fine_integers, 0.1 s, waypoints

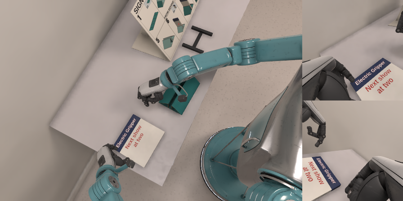R 521 117 82, -1 33 -94, 87 46 15, 0, tips 21 44 80, 17 47 124, 6 44 74. L 502 327 81, -20 -36 -91, -98 16 15, 30, tips 15 -15 124, 15 -78 125, 6 -43 74. Base. Camera 293 322 973, 24 -24 -94, -84 -53 -8
52089,11685,8229,-14818,-25258,-4256,0,2111,4427,8013,1737,4674,12418,578,4364,7429,50188,32740,8134,17983,-20609,2028,3028,1512,-1522,12424,1508,-7789,12502,572,-4311,7360,0,0,0

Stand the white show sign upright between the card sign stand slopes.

52942,13150,7715,-16904,-24108,-3924,0,2145,4462,8074,1718,4734,12466,568,4366,7502,50567,34906,6978,17919,-21739,1174,3057,1522,-1496,12424,1508,-7808,12503,569,-4312,7373,-11,-7,1
